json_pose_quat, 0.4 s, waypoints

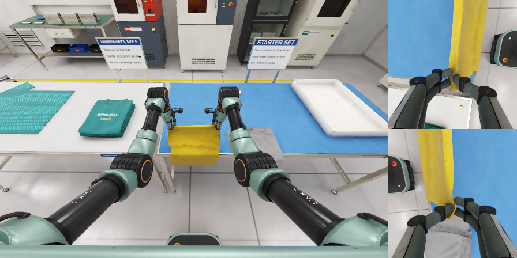R 665 -123 173, 14 9 -99, 99 0 14, 1, tips 0 -8 143, 12 11 146, -12 9 145. L 665 120 173, 15 -13 -98, -99 -1 -15, 0, tips 0 8 143, 12 -7 145, -12 -9 145. Base. Head 0 50. Camera 133 0 781, 64 0 -77, 0 -100 0
{"right": {"position": [0.665, -0.123, 0.173], "rotation": [0.020, 0.702, 0.707, 0.082], "gripper": 0.001, "thumb": [0.000, -0.008, 0.143], "index": [0.012, 0.011, 0.146], "middle": [-0.012, 0.009, 0.145]}, "left": {"position": [0.665, 0.120, 0.173], "rotation": [0.008, -0.704, 0.704, -0.098], "gripper": 0.000, "thumb": [0.000, 0.008, 0.143], "index": [0.012, -0.007, 0.145], "middle": [-0.012, -0.009, 0.145]}, "base": [0.000, 0.000, 0.000], "head": [0.001, 0.874]}

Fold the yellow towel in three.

{"right": {"position": [0.704, -0.123, 0.171], "rotation": [0.024, 0.702, 0.707, 0.083], "gripper": 0.000, "thumb": [0.000, 0.007, 0.135], "index": [0.012, -0.004, 0.139], "middle": [-0.012, -0.005, 0.139]}, "left": {"position": [0.703, 0.121, 0.172], "rotation": [0.051, -0.702, 0.703, -0.099], "thumb": [0.000, -0.009, 0.134], "index": [0.012, 0.005, 0.139], "middle": [-0.012, 0.005, 0.139]}, "base": [0.001, 0.000, 0.000]}
